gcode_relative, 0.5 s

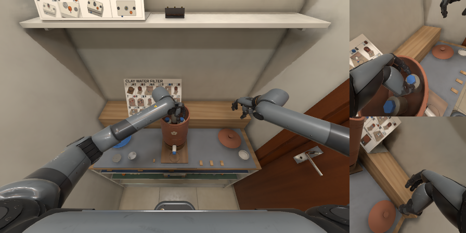R 586 -375 366, 5 -10 -99, 96 27 2, 52, tips 17 12 124, 27 81 125, 6 81 124, -13 41 66. L 570 -37 335, -26 -19 -95, -89 44 16, 17, tips 17 -23 123, 25 -69 125, 6 -44 72, -13 -40 65. Base. Head 0 50. Camera 128 0 875, 64 0 -77, 0 -100 0

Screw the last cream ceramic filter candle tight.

T1 G91 G1 X0.0 Y0.0 Z0.0 A0.0 B0.0 C0.0 S52.4
T2 G91 G1 X-1.0 Y1.8 Z1.1 A0.4 B0.1 C17.5 S16.4
T2 M100 (middle) 0.0 0.5 1.1
T2 M100 (ring) 0.2 0.1 1.3
